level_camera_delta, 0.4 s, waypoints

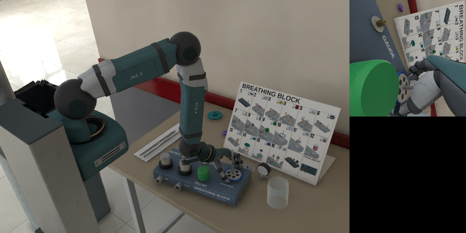R 113 931 1007, 46 85 -27, 58 -5 81, 73, tips 14 3 124, 21 93 125, 4 90 125. Base. Camera 996, -6 54 84, 99 12 0

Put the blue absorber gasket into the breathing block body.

R500500500500500500517t501490500i500505500m500508500
